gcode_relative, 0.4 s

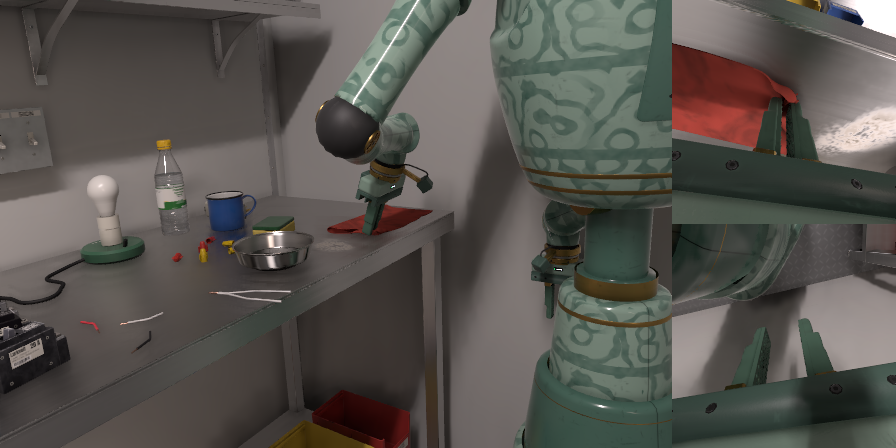R 210 -28 712, -1 0 -100, 71 71 0, 30. L 306 352 916, 26 24 -94, -73 68 -3, 7. Camera -807 570 1212, 96 -13 -24, -15 -99 -7

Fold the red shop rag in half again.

T2 G91 G1 X14.7 Y0.6 Z29.2 A0.8 B0.9 C0.0 S7.7
